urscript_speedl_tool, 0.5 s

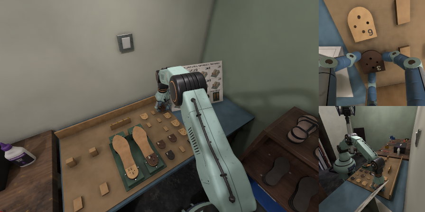R 20 642 673, 0 100 0, -97 0 24, 46, tips 0 -32 146, 26 16 146, -26 15 146. Base. Camera 676, 0 68 73, 100 0 0

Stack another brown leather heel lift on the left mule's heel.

speedl(in_tool([0.147, 0.013, -0.126, 0.00, 0.00, 0.00]), a=5)
rq_move(199)
set_thumb([0.000, 0.000, 0.000])
set_index([0.000, 0.000, 0.000])
set_middle([0.000, 0.000, 0.000])
set_base([0.000, 0.000, 0.000])
